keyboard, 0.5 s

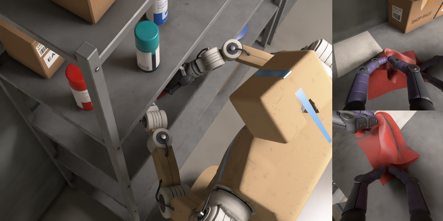R -11 1614 810, -75 65 -13, 0 20 98, 5, tips 0 -12 146, 0 10 146. L -113 1555 780, -33 53 78, 92 1 39, 0, tips 0 8 145, 0 -9 144. Camera 2578, 0 91 40, 100 0 0

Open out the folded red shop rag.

R> d35 s9 q6 z4 index 0 1 1
